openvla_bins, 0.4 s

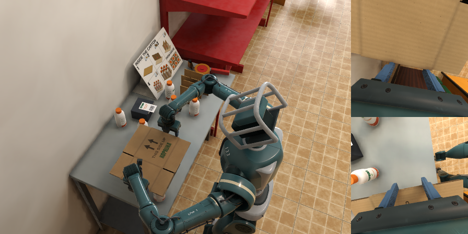R -25 84 1699, 7 51 86, 91 32 -27, 61. L -174 346 1515, 6 55 83, 91 32 -27, 71. Base. Camera 2432, -1 -63 -78

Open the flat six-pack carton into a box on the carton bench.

128 128 128 128 128 128 141 128 128 128 128 128 128 165 124 126 128
